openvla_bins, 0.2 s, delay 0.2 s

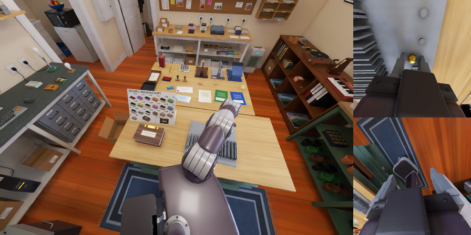R 382 713 237, 1 60 80, -41 73 -54, 94. L 359 117 1028, 0 60 80, 46 -71 53, 36. Base. Head 80 53. Camera 922, 0 -59 -80

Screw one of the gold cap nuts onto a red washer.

128 128 128 128 128 128 255 128 128 128 128 128 128 1 128 128 128 128 128
